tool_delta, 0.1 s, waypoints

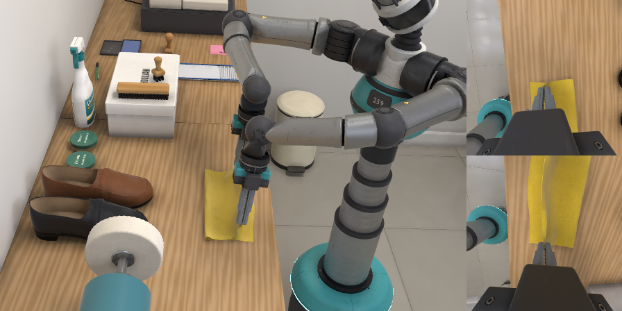R 79 939 1215, -12 99 0, -99 -12 -2, 2. L 85 939 990, -11 96 -25, -99 -12 -2, 2. Camera 999, 4 60 80, 100 -7 0

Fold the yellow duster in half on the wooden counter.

R500481524506500501498 L494483524506500501498
